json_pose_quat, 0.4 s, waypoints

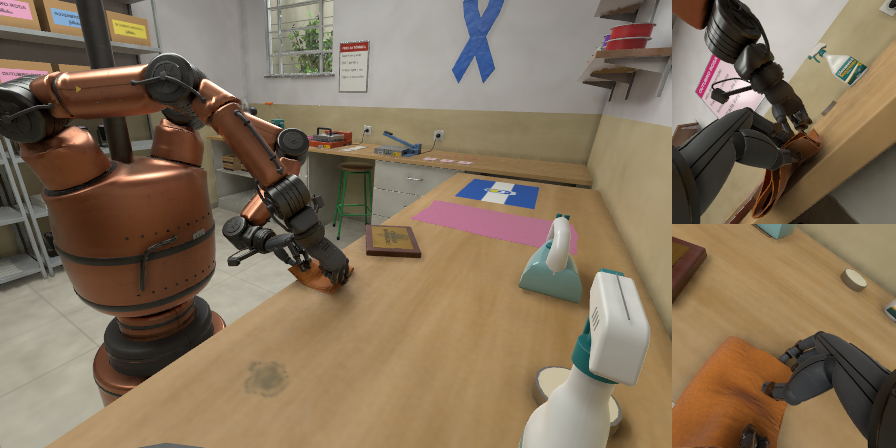R 586 117 877, -24 34 -91, 97 2 -25, 23, tips 13 16 104, 12 65 105, 5 37 60, -8 34 55. L 514 104 883, 79 5 -61, -61 -3 -79, 1, tips 12 -27 106, 22 -40 105, 5 -42 106, -8 -36 47. Camera 932 -417 1246, -50 79 -36, 84 54 2
{"right": {"position": [0.586, 0.117, 0.877], "rotation": [0.211, -0.699, -0.682, -0.036], "gripper": 0.023, "thumb": [0.013, 0.016, 0.104], "index": [0.012, 0.065, 0.105], "middle": [0.005, 0.037, 0.060], "ring": [-0.008, 0.034, 0.055]}, "left": {"position": [0.514, 0.104, 0.883], "rotation": [0.322, -0.654, 0.616, -0.300], "gripper": 0.001, "thumb": [0.012, -0.027, 0.106], "index": [0.022, -0.040, 0.105], "middle": [0.005, -0.042, 0.106], "ring": [-0.008, -0.036, 0.047]}}

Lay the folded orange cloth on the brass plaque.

{"right": {"position": [0.582, 0.091, 0.933], "rotation": [0.211, -0.699, -0.683, -0.036], "gripper": 0.021, "thumb": [0.013, 0.015, 0.104], "index": [0.012, 0.062, 0.105], "middle": [0.005, 0.036, 0.063], "ring": [-0.008, 0.035, 0.055]}, "left": {"position": [0.525, 0.108, 0.917], "gripper": 0.000, "thumb": [0.015, -0.052, 0.097], "index": [0.016, -0.029, 0.100], "middle": [0.004, -0.032, 0.101]}}
